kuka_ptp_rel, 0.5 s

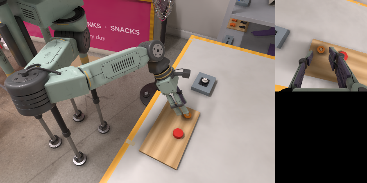R joints 67 103 -86 136 -111 71 60, 695 19 64, 56 3 -83, 24 -96 13, 48. Torso joints 558. Base. Camera 782 -467 664, -33 58 -74, 87 49 -1

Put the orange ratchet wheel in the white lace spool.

PTP_REL {A1 -0.78, A2 0.03, A3 0.16, A4 -2.06, A5 3.28, A6 0.29, A7 -2.02}
GRIP(44.1)
